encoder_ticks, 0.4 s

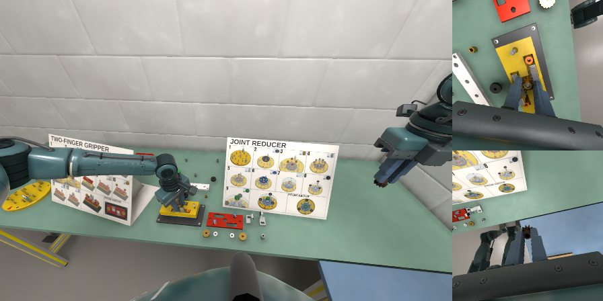R joints 106 73 -89 112 -80 104 -140, 391 -349 327, -1 -1 -100, 0 -100 1, 13. L joints 86 47 -114 104 81 -64 -62, 428 219 69, 0 0 -100, -86 52 0, 22. Torso joints 456. Base. Head 5 38. Camera 115 8 597, 78 7 -62, 9 -100 0
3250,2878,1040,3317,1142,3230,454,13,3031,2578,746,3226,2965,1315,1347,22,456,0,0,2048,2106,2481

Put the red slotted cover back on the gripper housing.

3250,2877,1039,3316,1142,3230,453,0,3071,2585,774,3260,2998,1264,1375,22,456,0,0,2048,2105,2481
